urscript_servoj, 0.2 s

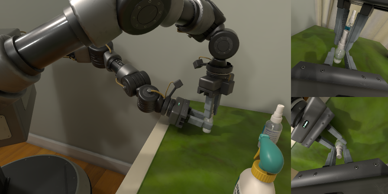R joints 123 15 -145 63 -63 48 -152, 653 -314 673, 0 0 -100, 96 27 0, 22. L joints 89 -20 -112 61 -6 -36 -67, 652 -312 634, 72 -65 -24, -67 -75 0, 30. Torso joints 319. Camera 263 -685 964, 37 82 -44, 91 -41 1
servoj([2.1391, 0.2659, -2.5365, 1.0978, -1.0931, 0.8352, -2.6545]) # right
rq_move(205) # right
servoj([1.5595, -0.3496, -1.9529, 1.0621, -0.1026, -0.6232, -1.1622]) # left
rq_move(186) # left
set_torso([0.319])

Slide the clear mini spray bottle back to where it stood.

rq_move(212) # right
servoj([1.5597, -0.3492, -1.9536, 1.0642, -0.1013, -0.6244, -1.1627]) # left
rq_move(197) # left
